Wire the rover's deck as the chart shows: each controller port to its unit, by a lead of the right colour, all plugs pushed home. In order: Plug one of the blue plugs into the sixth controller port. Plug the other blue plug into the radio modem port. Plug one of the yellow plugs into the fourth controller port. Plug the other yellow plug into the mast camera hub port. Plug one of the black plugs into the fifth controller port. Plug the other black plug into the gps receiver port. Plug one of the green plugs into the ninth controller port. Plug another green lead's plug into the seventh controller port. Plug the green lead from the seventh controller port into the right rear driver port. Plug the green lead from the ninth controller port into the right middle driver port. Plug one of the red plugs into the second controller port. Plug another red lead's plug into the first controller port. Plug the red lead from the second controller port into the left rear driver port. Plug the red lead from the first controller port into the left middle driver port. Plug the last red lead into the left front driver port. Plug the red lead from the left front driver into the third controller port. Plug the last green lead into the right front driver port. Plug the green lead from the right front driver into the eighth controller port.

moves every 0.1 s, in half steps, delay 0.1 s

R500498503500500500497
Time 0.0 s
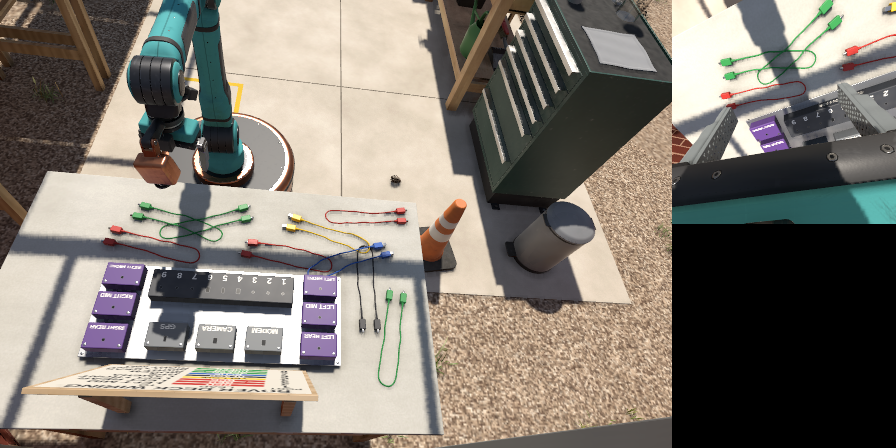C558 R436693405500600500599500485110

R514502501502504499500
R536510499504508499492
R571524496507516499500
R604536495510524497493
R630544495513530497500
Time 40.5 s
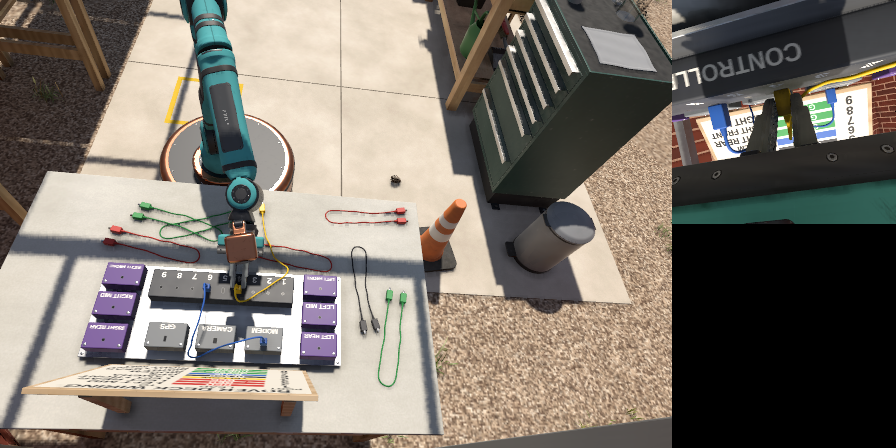C558 R473745351500550414600500500016

R498504501
R497498503503500500515
R497496503503500500508
hold
hold
R499494506
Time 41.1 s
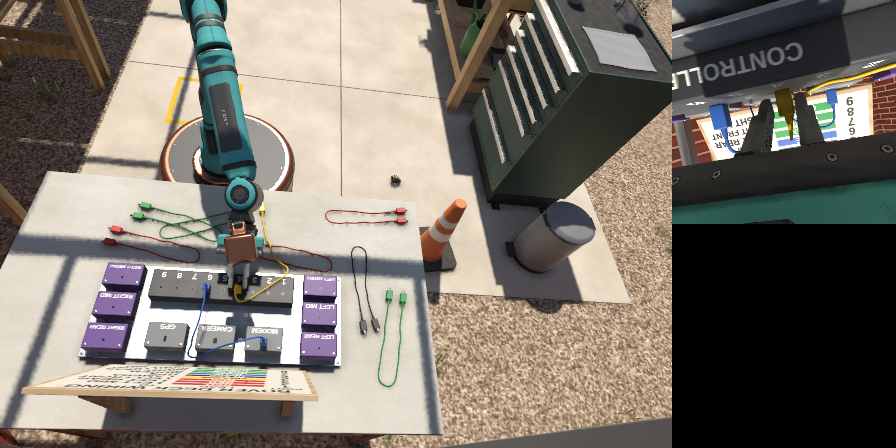C558 R473745351499551414600500500024

R498480517
R498464530502500499500
R498446542507500499500
R501440546514498499500
R501442543523494499500
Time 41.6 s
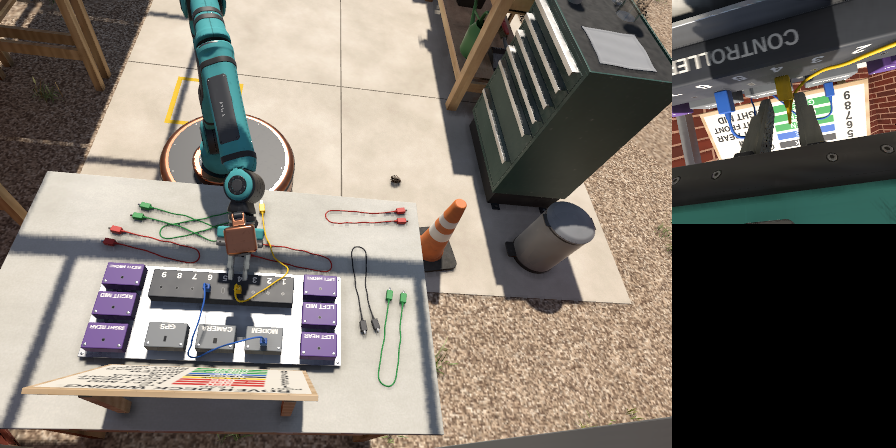C558 R473740355499553415600500499024

R503446539530492502500
R503450536535490502505
R509456552551486502500
R515464575567482503500
R522480606579478505500
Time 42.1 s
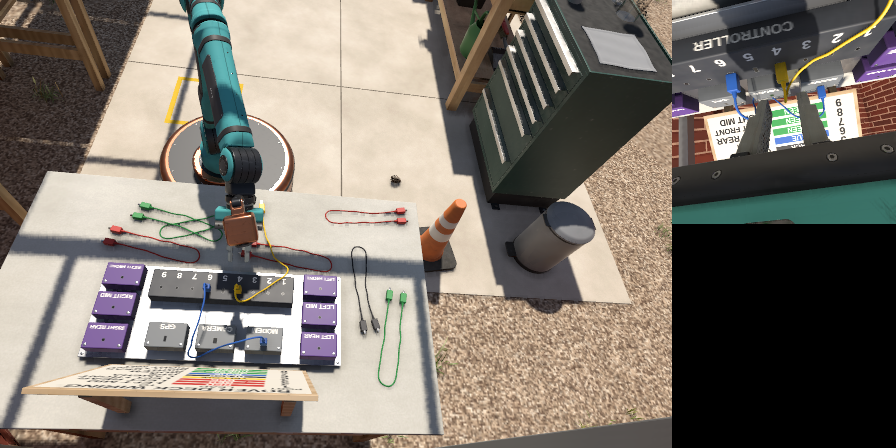C558 R473730364503572431600501505029

R528496629584476509500
R532516644587476512500
R534528650588476513500
R533536651589478518500
R526538649587478522500
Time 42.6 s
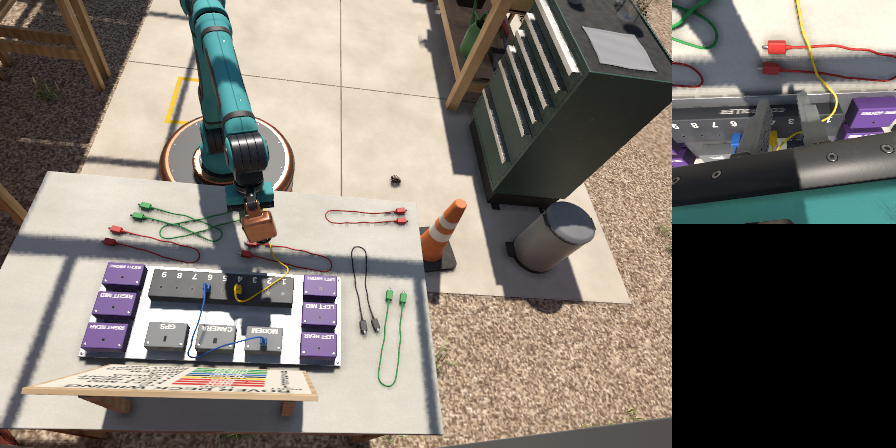C558 R479731390503599483597501523029

R518546640585478526500
R511554628584478527500
R507564597571482524500
R502570566555488520500
R499554537531494513500
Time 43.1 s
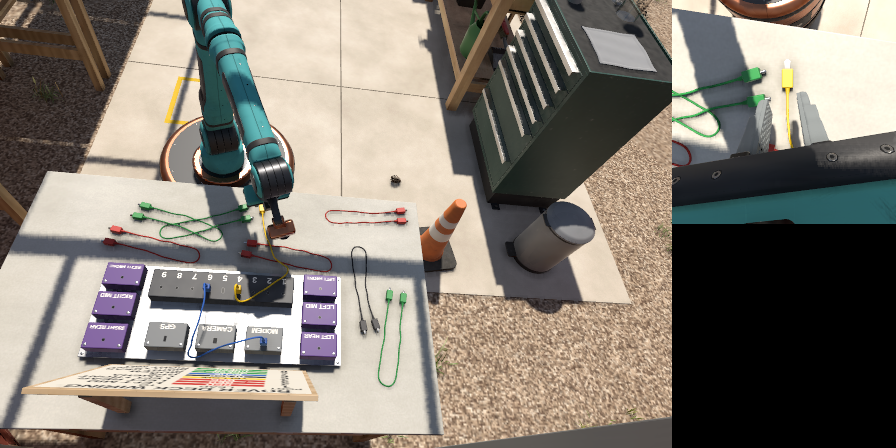C558 R483742416485592537593500538029

R497532518516498507500
R496510508
R497500503501500502500
hold
hold
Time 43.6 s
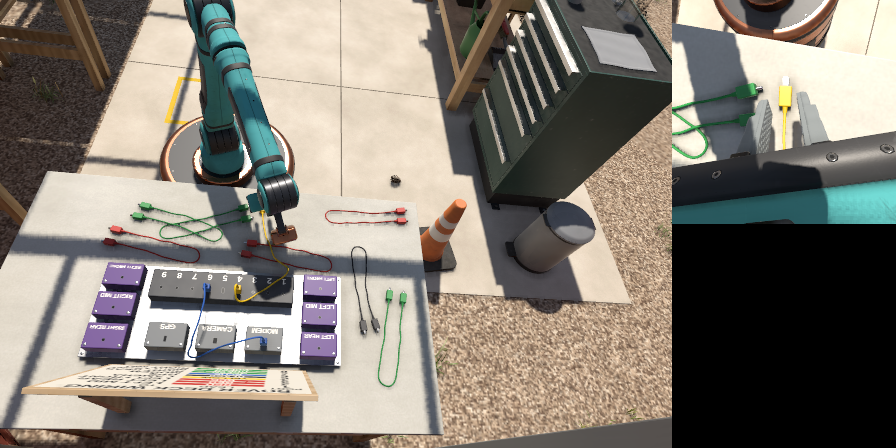C558 R483747419480586546592500540029

R492522509500500500503
R487546516
R485564517
R487562513
R494542508
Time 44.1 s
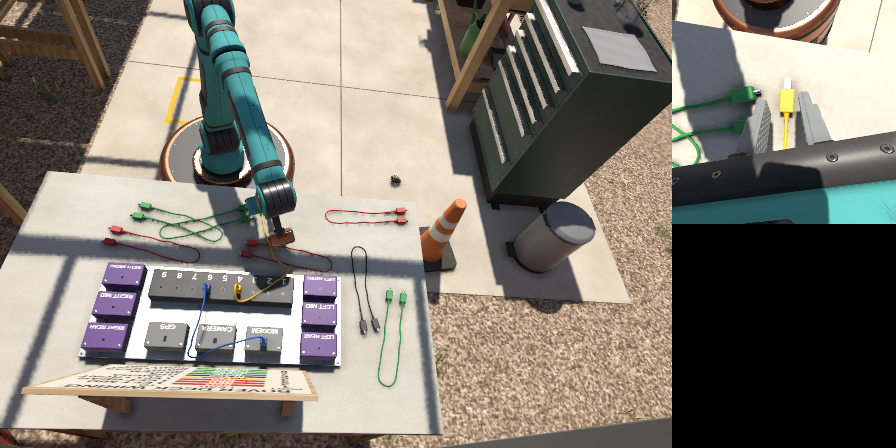C558 R481753420480586546592500540032

hold
hold
R498498501500500500468
hold
R498498501
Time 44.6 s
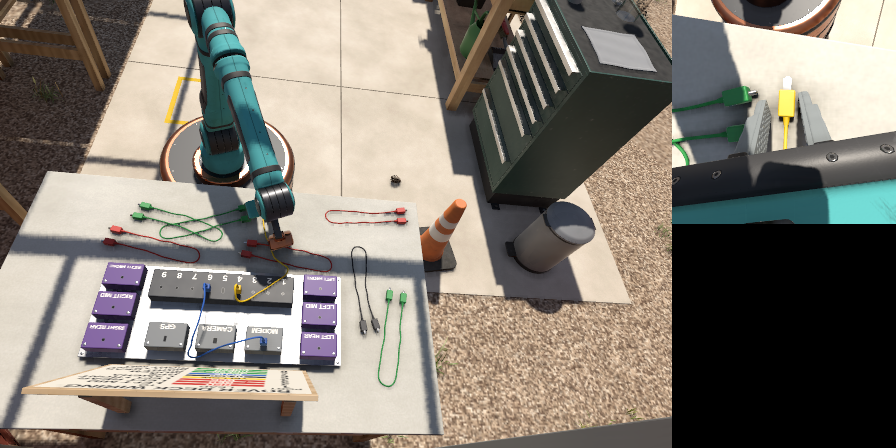C558 R480759421480586546592500540032

hold
hold
hold
hold
hold
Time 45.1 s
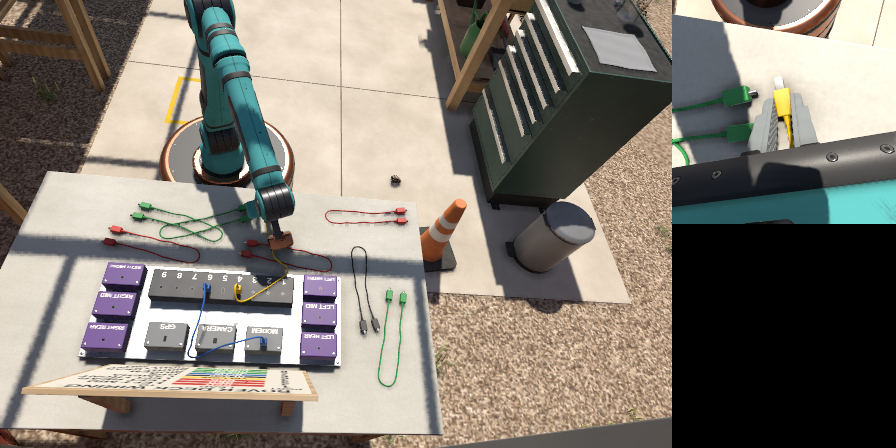C558 R480759421480586546592500540016

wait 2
R498480488496500498500
R500462469490502498500
R502442429481506492500
R503434392470508488500
R505428367463510486500
R508424357457512486500
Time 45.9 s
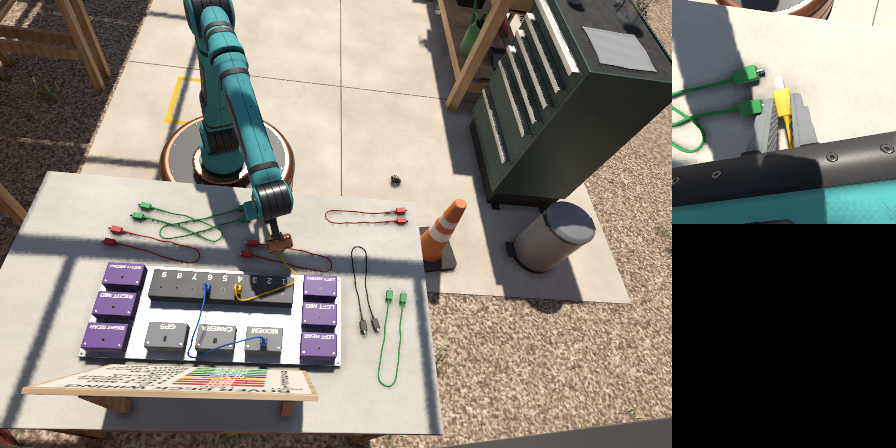C558 R481752411484591539593500537016

R509418356457512486500
R507418353456512487500
R507422347456512487500
R506426343454512488500
R506428343454512488500
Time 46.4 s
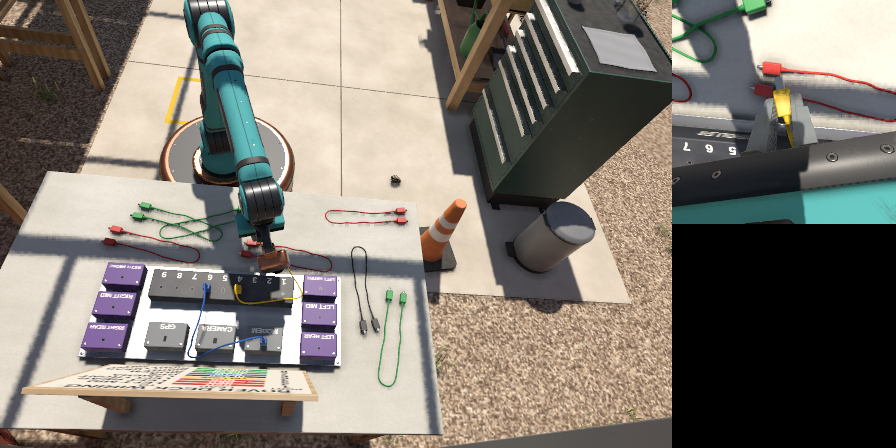C558 R483736381496599513596501529016

R503426343454512488500
R501418347453512489500
R500410351451512491500
R488402358450512492500
R472394368450512492500
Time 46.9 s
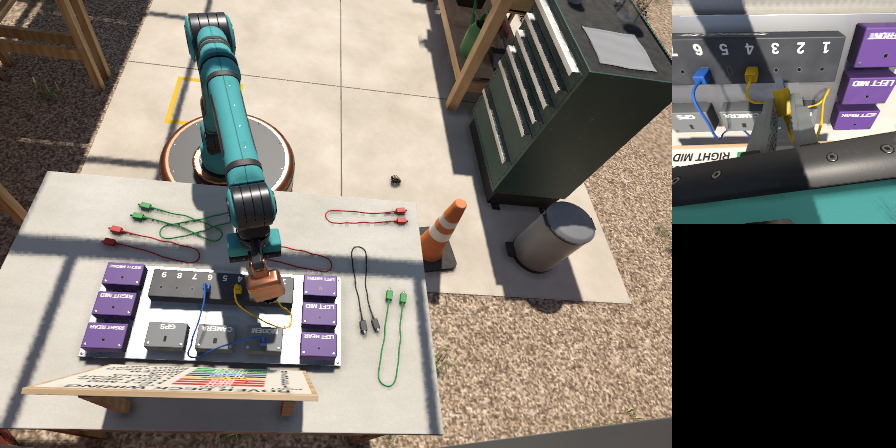C558 R485721349503598482598501521016

R451386385450512492500
R433386405448514493500
R418426422441516494500
R414480436434518495500
R427554451435516496500
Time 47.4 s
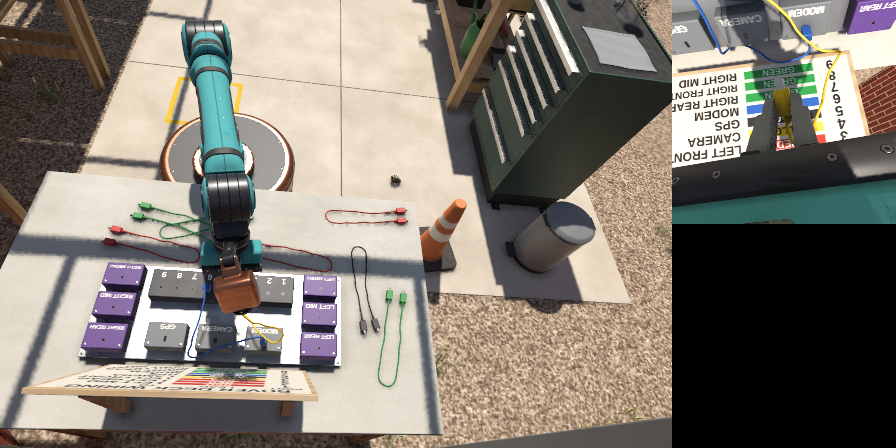C558 R476701325505586449599500511016

R445604467442514498500
R464632481453512499500
R473636489462510500500
R483620495474506500500
R491602502
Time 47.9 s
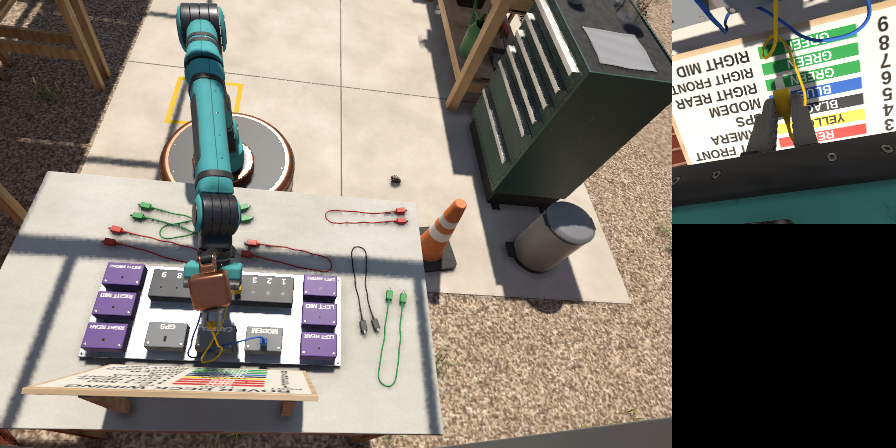C558 R465719317500560420600501500016

R497582505
R497570505
R497554505
R497538503
hold
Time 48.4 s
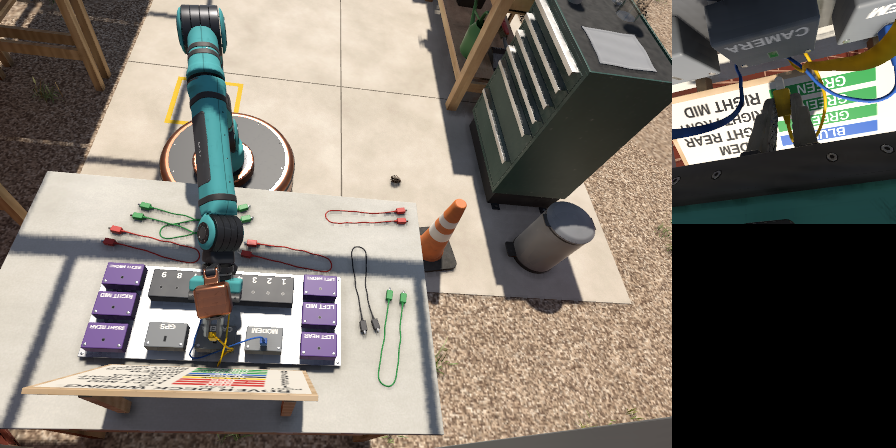C558 R464736317499555416600501499016

hold
hold
hold
R498500504
R498504504
R498508504
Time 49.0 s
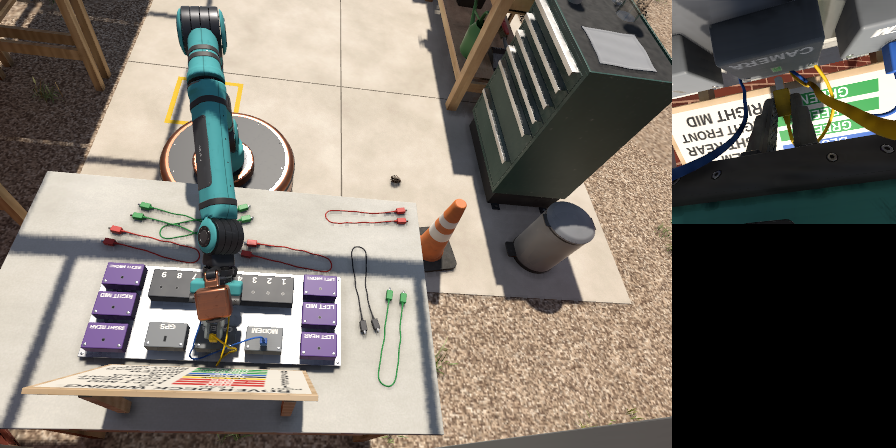C558 R463740317499555416600501499016

R498508504
R497510503
R497508503
R497508503
R498508501
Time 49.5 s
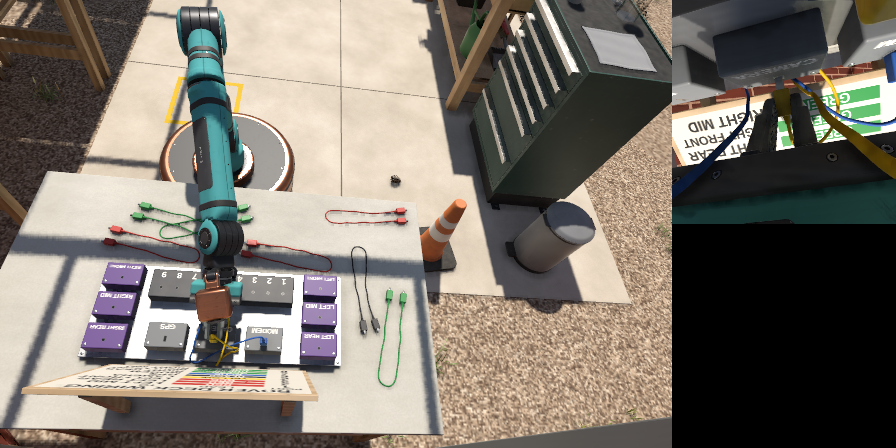C558 R463742317499555416600501499016

R497512500
R496512498
R496512498
R496512498
R497514500
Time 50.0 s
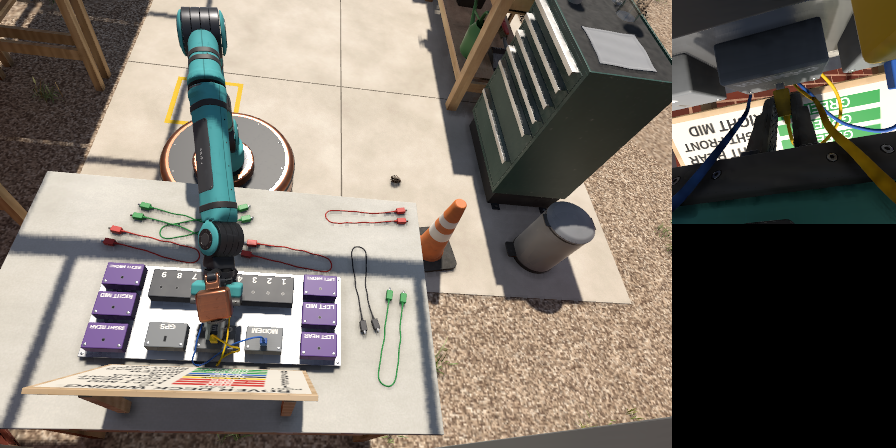C558 R463744317499555416600500500016

R497516500
R497518500
hold
hold
hold
